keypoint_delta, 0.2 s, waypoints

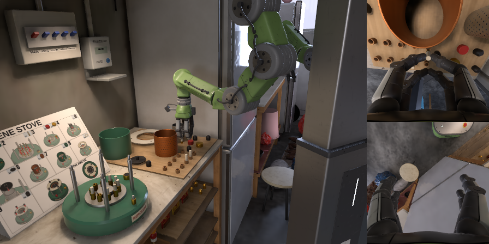R 499 271 1383, 0 100 0, -91 0 -41, 126, tips 18 -74 147, 18 74 147, -18 74 147, -18 -74 147. L -9 446 1099, 0 100 0, 34 0 94, 5, tips 18 11 146, 18 -10 146, -18 -4 147, -18 7 146. Base. Camera 542, -1 33 95, 100 4 0

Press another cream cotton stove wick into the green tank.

R499500499501499501501499501 L469462455496499496506499503t500492497i500512494m500514493r500485493 B500500500
